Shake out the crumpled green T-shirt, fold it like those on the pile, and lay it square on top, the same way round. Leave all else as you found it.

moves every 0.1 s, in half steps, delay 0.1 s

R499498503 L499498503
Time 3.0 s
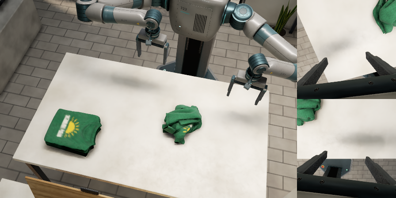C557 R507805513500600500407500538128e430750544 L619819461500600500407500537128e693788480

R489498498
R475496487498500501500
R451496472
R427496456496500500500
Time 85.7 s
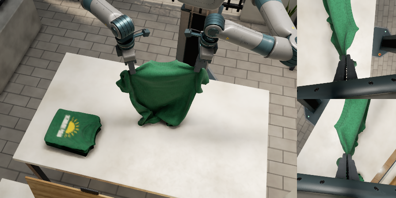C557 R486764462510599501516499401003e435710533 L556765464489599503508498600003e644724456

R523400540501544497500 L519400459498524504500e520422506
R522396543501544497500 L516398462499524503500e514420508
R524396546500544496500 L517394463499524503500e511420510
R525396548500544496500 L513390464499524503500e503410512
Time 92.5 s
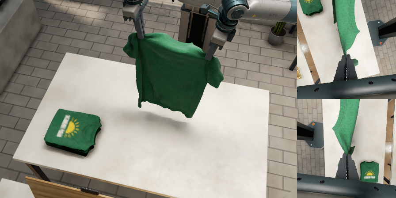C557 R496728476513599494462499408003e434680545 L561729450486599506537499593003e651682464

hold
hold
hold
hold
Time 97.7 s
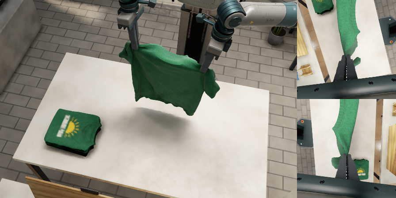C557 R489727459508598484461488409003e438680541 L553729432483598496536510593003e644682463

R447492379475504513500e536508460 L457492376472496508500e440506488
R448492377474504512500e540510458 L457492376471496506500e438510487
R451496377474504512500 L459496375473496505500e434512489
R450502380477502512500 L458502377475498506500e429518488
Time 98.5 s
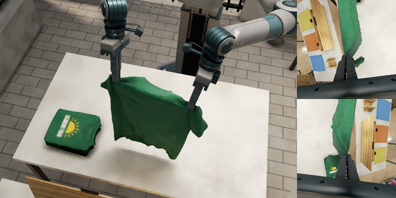C557 R472729419495592462461463416003e451684527 L538730391476593471531535588003e623685460

R471564435475504513500 L472562433474496507500
R489580483479504511500 L493578481478498507500
R510590527483502506500e442544527 L510586527483500506500e566542489
R520594558489500505500e436538538 L527592561
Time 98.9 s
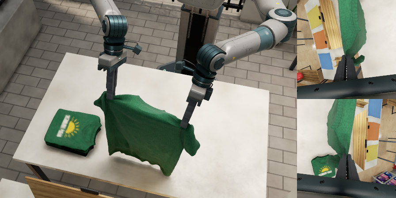C557 R467740409488587451462451422003e452690523 L533742380474587459528548583003e619692458

R527594573494496502500e441536537 L532592577495502503500
R529592579 L535592582498504501500
R530590581500494500500 L533590583500506500500
R528588582503494501500 L530586585
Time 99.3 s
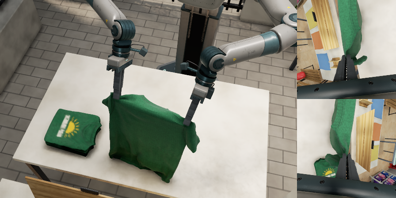C557 R472755420487584447464447423003e441696530 L539757392472585455528552581003e634697457

R529584583503494501500 L528582586501506497500
R529580588503494501500 L529580588501506497500
R532578591501494502500 L531574587499506498500e541528505
R533578590e471532525 L532576591500506500500
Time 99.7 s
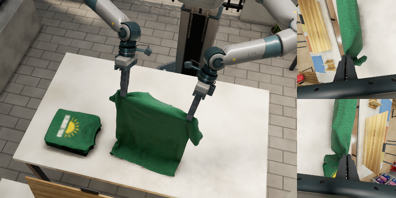C557 R477770434489584448467447422003e434702536 L544771406471585456531552580003e644703457

R533584590501494502500 L532580596500506500500
R532584591503494501500 L534584595501506497500
R533582593503492501500 L534586592502506496500
R530582592504492502500 L538584590502508496500
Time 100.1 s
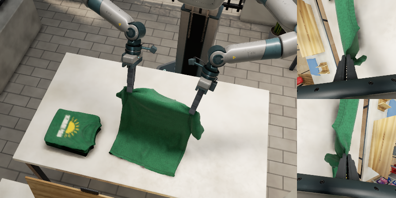C557 R483784448490585448470447420003e430708540 L549785421470585457534552578003e652709458

R529582588504492502500 L539580591502508496500
R531582587506492501500 L540578593501508494500
R534582587506492501500e495548503 L540576593501508494500e521542508
R535580589507492503500 L536576591503508493500e515542505
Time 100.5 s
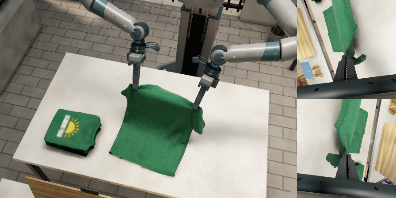C557 R488798463491586449474449418003e427716543 L556798436470586459539550577003e657717459

R536578591505492504500 L533578590504508495500e510546505
R534578592505492504500 L534578592504508495500e511554507
R533578590506492501500 L538578594501510494500e510554508
R534578592507492503500 L536574595501510494500
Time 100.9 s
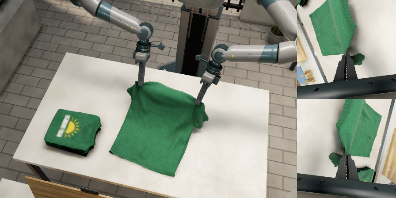C557 R494811477492587451479451416003e426724544 L562812450471588462544548576003e660724460

R538576594507492503500 L534574595503510493500
R541574595508490505500 L533574593502508492500
R541572595508490505500 L536572591504508491500
R533560583507492503500 L531562580503508493500
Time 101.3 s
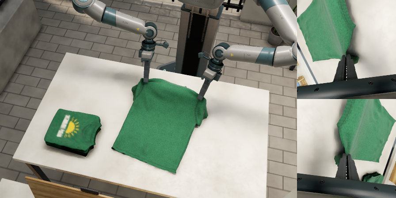C557 R501824492493589454484454413003e428735544 L568824466473589464550545574003e661734462

R526546567506494501500e513544499 L523548563501506494500
R515524543e509522499 L514528541501504497500
R508512523503498501500
hold
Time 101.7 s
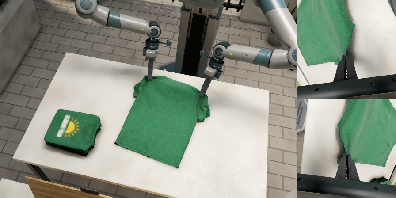C557 R505832502494590457487456411003e430744543 L572832475474590466553543573003e661742463

hold
L499498503
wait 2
R504504510501498502500 L504504510502502499500
R506510517504498500500 L509512518502502496500
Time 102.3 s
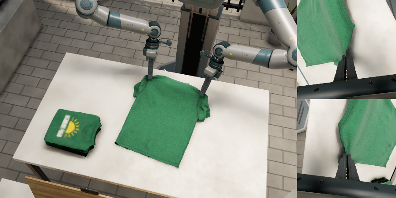C557 R505832503494590457487457411003e430744543 L572832476474590466553543573003e661743463

R508522528509496499500 L511524529507504493500
R510532534512494500500 L511532533509506492500e485506495
R506544532516492499500 L509542530512508490500
R503552527518492498500 L508546521514508489500
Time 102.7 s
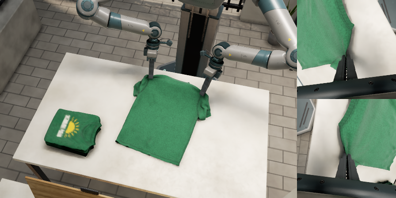C557 R507836507495592461490461409003e431746543 L574837480476592470556538573003e660744463

R500554514518492498500 L506550513516508488500
R500552507518494498500 L503550505514506489500
R499542498516494499500 L500542500514506491500
R498530497512496500500e509496487 L499532498510504494500
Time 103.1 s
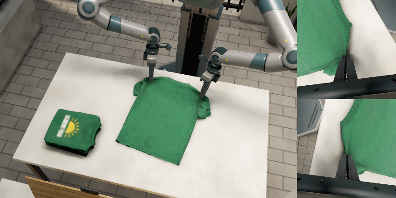C557 R507845509497596471493471405003e432748543 L574845481482596479562528573003e657745463

R498516497507498500500e505492490 L499518498
R498506501e503494493
hold
R499500503
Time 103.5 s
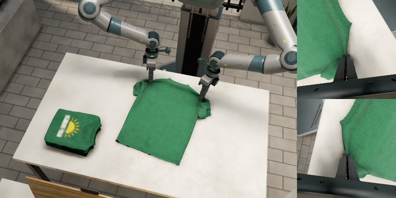C557 R506848508498597475494475403003e433748541 L574849481483597482563524574003e655746462

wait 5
R499500503
hold
hold
R501498502500500500515 L502498503499500498514
R501496502500500500527 L502496503500500500527
R502492503 L502494506
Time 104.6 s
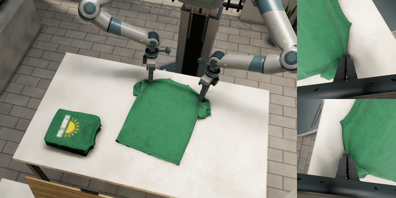C557 R506849508498597475494475403009e433748541 L574849481484597482563524574015e655746462

R503490505500500500506 L500492504500500500506
R502484503 L502486506
R500480504 L500482504
R499484503 L500484504
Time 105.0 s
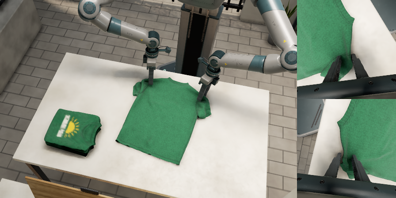C557 R507847509498597475494475403036e433747541 L574848481484597482563524574036e655745462

hold
hold
hold
R502484503502500499506 L501484502502500499506
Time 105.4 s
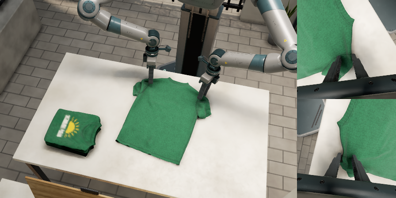C557 R507845509498597475494475403036e432746541 L574846482484597482563524574036e655744462

R500470504506504498514 L502468503505496497514
R499446506509508499500 L504446500507492493500
R493432504513514499500 L510434496509486492500e499442487
R483426499513518499500 L515428479511482491500
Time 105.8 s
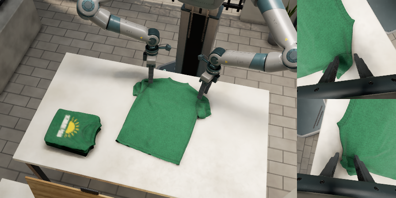C557 R506841509498597477492477403050e432743541 L575842482486598484562521575050e655741461

R469430491513522499500 L521432466512478493500
R455442481513524499500 L522440453512478493500
R447452477511522498500e477444519 L519448448510478494500
R451464474509518499500 L517460452507482496500
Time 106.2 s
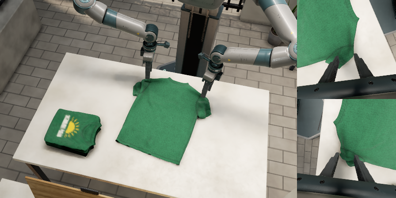C557 R502830508497599485481485403050e429733541 L578831477492599489554514583050e658731460

R458474479506514498500 L513472461505486497500
R474486488 L510484475
R487492494
hold
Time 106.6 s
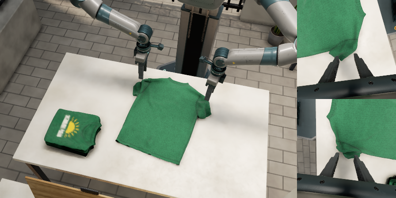C557 R495825504497599490472489405050e426727545 L580825469494600492547510588050e661725461

hold
hold
L499498503
B507501500
B518501500
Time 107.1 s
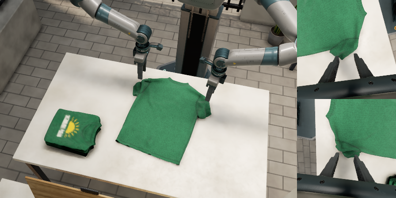C557 R494825504497599490471489405050e426726545 L580825469495600492546510588050e661725461

B529502500
B538503500
B544504500
B545503500
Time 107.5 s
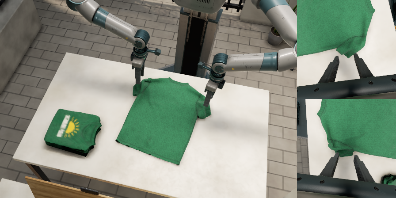C557 R491825493497599490471489405050e422727534 L577825458495600492546510588050e657725450

B541503500
L503494508 B533503500
B523502500
R503496508 B511501500
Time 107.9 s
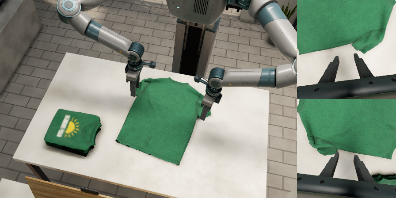C557 R485825475497599490471490405050e417726517 L571825440495600492546509588050e652725433

hold
hold
hold
hold
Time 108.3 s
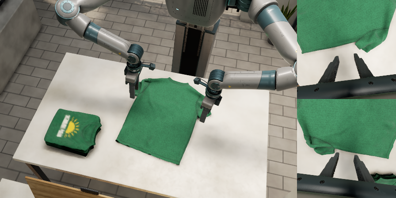C557 R485825474496599490472489405050e416726515 L571825439495600492546510588050e652725431

hold
hold
hold
hold
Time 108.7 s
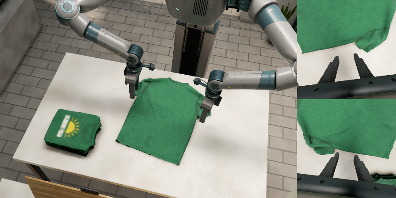C557 R485825473497599490472489405050e416727514 L570825438495600492546509588050e651725430

R496498493500506500500 L492496514500492500500
R491500482499514498500 L483496522502484499500
R481500467500526496500 L470494538503474501500
R476500458500534496500 L461492551504466500505
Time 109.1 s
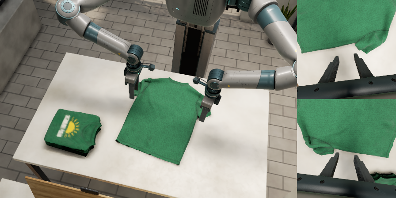C557 R484825472496599490469489406050e416727514 L570825440495600492543509590050e650726430

R475500452500538496500 L455490559504460500500
R476500451500540496500 L448490564504458500497
R478498450500540496500 L446494565504458500500
R479496447498540494500 L442494562504458500500
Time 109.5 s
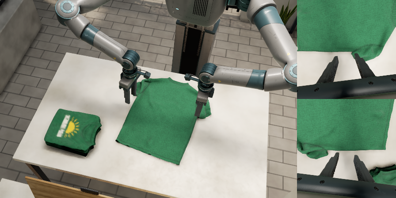C557 R480826464497600491450490414050e416728515 L563824449497600494523507597052e641729427

R480494449498540494500 L442496565504456500500e413522486
R482494450498540494500 L439494565504456500500e411526490
R483494454500540496500 L440496562504456500500e413526493
R483496454498540497500 L439496560504458500505
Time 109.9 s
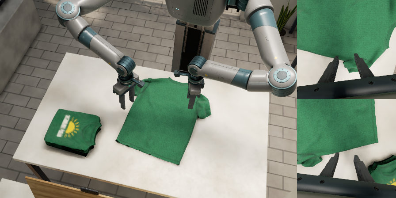C557 R476825456498600491431492428050e417729514 L553823459499600495498505600052e627733425

R484496456498540497500 L438498558504458500500
R482498457500540496500e512504485 L436500559506458501500
R482498460500542496500e512504485 L435502558506456501500
R483498461500542496503e512502485 L434504556506456501500
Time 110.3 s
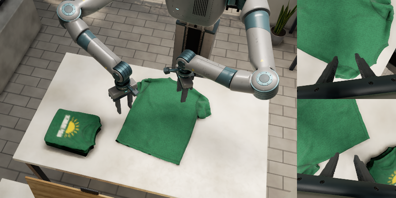C557 R473825448499600491416494446050e418730512 L543823469500600498474502596057e612738425

R484498460498540497500e514508484 L433506552503456501500
R487502461496540498497 L432506550503456501503
R490504461496540498500 L428506548500458500500
R491506463496540498500 L426506547500458500495
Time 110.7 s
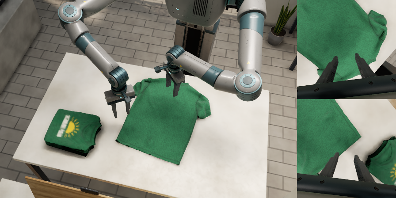C557 R470825441499600491405496468048e420730510 L531824478500600500450500587060e598744428

R493508462496542498500 L421508547498458501500
R493512462497540499500 L419510549499456503500e414530533
R494516464497540499500 L419514549499456503500
R493518467497540499497 L418518547501456502500
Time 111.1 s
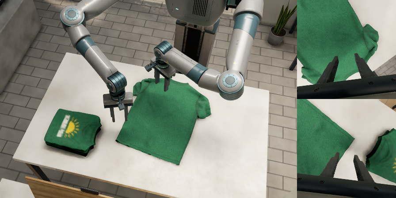C557 R468827435498599490400497491048e422733507 L518825485501600500430501571055e584750433

R494520468496542498500 L417520545500458500500
R496522467496542498500 L413520543500458500500
R494522468496540498500e526518477 L412522541499458503500
R495522470499538498500 L413524538499458503500
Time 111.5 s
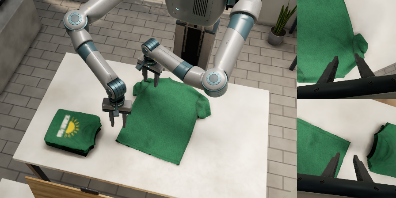C557 R466830429497599489401498515045e426736505 L504829493501600500414501552055e570756441

R498518475497534499500 L428522532499462503500
R500514481497528499503 L445516525498470501500
R501508490 L467508516
L485502510
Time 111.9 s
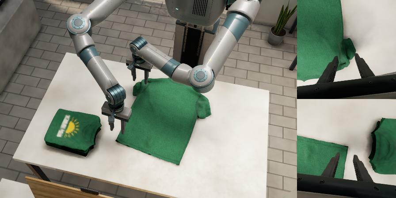C557 R465834424495599489406500535045e429739502 L491833499501600500405501531055e559761449

R503500501500502500496
hold
L503498501501500502500
hold
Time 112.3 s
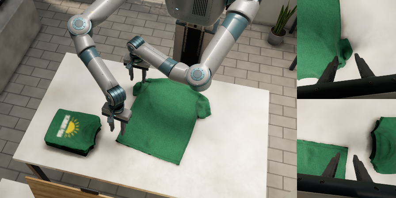C557 R465835424495599489407500538044e429739501 L489833500501600500404501528055e557761451

hold
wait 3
R503496501 L504500502
hold
R504496500
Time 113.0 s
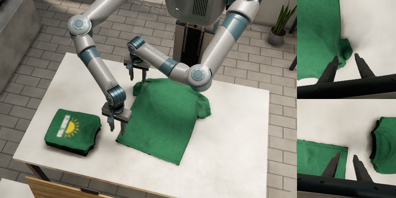C557 R465835424495599489407500538044e429739501 L489833500500600500404500528055e558762450

L503498501
hold
hold
R500506500500500500503 L497506502500500500497
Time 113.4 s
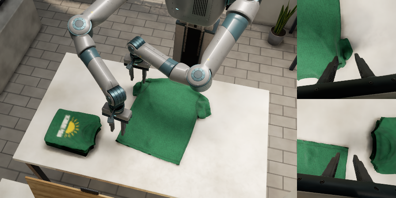C557 R466835423495599489407500538044e430739501 L489833500500600500404500528055e558762450

R499516498500500500496 L489516505500500500491
R497530495503500501500 L481530507500500500491e486512516
R497542492 L478540507e484514520
R500548493502500499500 L486550504
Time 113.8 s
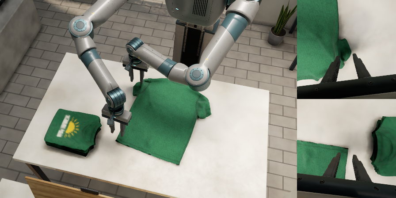C557 R465838423495599490407500538040e430741501 L487837500500600500404500528042e557763452

R504550495502500499500 L495556503
R504542500 L502552503
R504532502 L504540502
R504518502 L503524501
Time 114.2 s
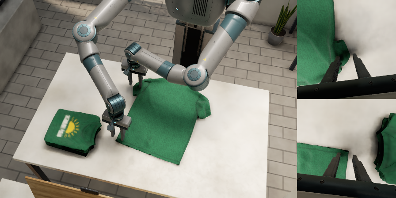C557 R465846422496600491408500538040e434746499 L485846501500600500404500528042e556767455

hold
hold
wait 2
R501498502 L503498501
R501500502 L503500501
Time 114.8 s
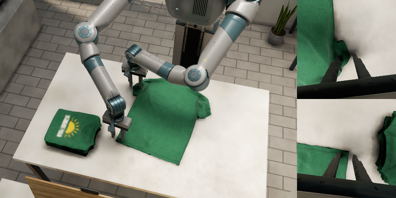C557 R465848422496600491407500538040e434748499 L486848501500600500404500528042e556769456

R501502502 L503502501
R503504501
R503504501 L503504501
R503504501
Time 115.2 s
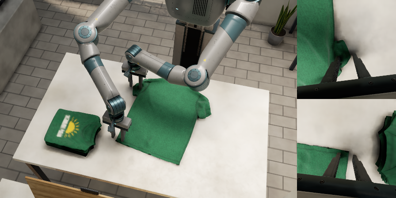C557 R465849422496600491407500538040e435748499 L486849501500600500404500528042e556769456

L503502501
hold
hold
R503500501500500500497 L503500501500500500497
R507500500 L504500500
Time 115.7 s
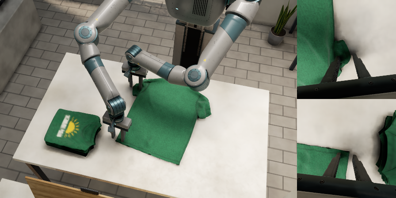C557 R465849422496600491407500538040e435749499 L486849501500600500404500528042e556769456

R511500498500500500497 L507500500500500500497
R512500497
R512500497498500501497 L507500500498500501497
R511500498 L507500500
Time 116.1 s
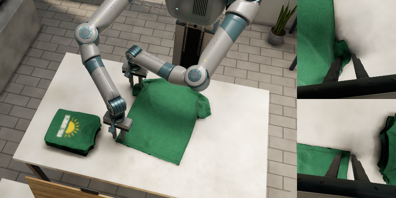C557 R466849421496600491407500538034e436749499 L486849501500600500404500528036e557769456

R512500500501500502497 L507500500500500500497
R512500500 L506502498
R511500498501500502497 L506502498500500500497
R511500498 L508502497
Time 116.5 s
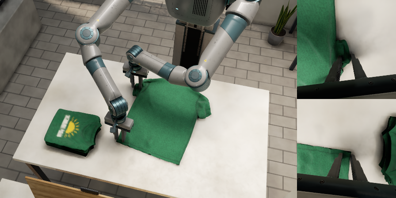C557 R468849421496600491407500538028e437749498 L487849501500600500404500528030e557769455

R511502498500500500497 L507500500500500500497
R511502498 L507502500
R509502499500500500497 L504502500501500502497
hold
